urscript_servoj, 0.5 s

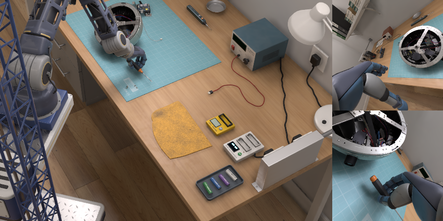R joints 0 56 -35 126 153 38 -132, 607 -363 793, 0 0 -100, 84 -54 0, 15, tips 12 25 104, 18 52 105, 3 52 105, -11 51 102. L joints -26 21 9 121 -76 23 102, 632 -94 993, 0 0 -100, -100 0 0, 81, tips 13 10 103, 18 -89 104, 3 -89 105, -11 -90 102. Torso joints 546. Camera -909 -827 2313, 65 14 -75, 24 -97 2
servoj([-0.0073, 0.9825, -0.6164, 2.2076, 2.6781, 0.6624, -2.3028]) # right
rq_move(209) # right
set_thumb([0.012, 0.025, 0.104]) # right
set_index([0.018, 0.052, 0.105]) # right
set_middle([0.003, 0.052, 0.105]) # right
set_ring([-0.011, 0.051, 0.102]) # right
servoj([-0.4594, 0.3663, 0.1513, 2.1110, -1.3309, 0.4054, 1.7811]) # left
rq_move(0) # left
set_thumb([0.013, 0.010, 0.103]) # left
set_index([0.018, -0.089, 0.104]) # left
set_middle([0.003, -0.089, 0.105]) # left
set_ring([-0.011, -0.090, 0.102]) # left
set_torso([0.546])

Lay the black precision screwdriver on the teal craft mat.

servoj([0.0339, 1.0361, -0.5666, 2.1815, 2.7339, 0.6908, -2.3623]) # right
rq_move(254) # right
set_thumb([0.012, 0.032, 0.102]) # right
set_index([0.018, 0.048, 0.104]) # right
set_middle([0.003, 0.050, 0.105]) # right
set_ring([-0.010, 0.050, 0.102]) # right
